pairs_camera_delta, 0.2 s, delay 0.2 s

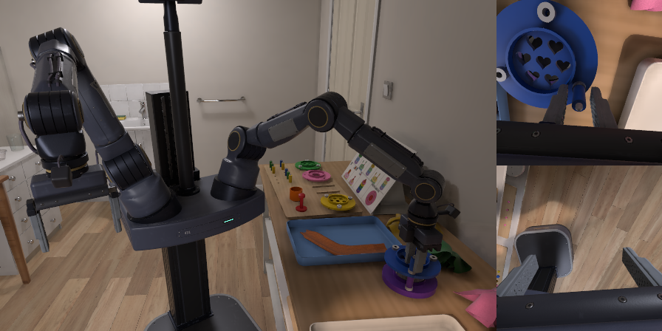R -304 126 594, 3 94 34, -87 19 -46, 110. L 439 260 859, 2 94 34, 10 34 -94, 28. Base. Camera 1410, -3 -94 -34

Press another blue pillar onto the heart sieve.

R: position x=-1 y=-1 z=+1 rotation rx=-0.1 ry=+0.0 rz=+0.0 | L: position x=-1 y=-24 z=-8 rotation rx=-0.1 ry=+0.0 rz=-0.1 | base forward=+0 left=+0 turn_left=+0.0
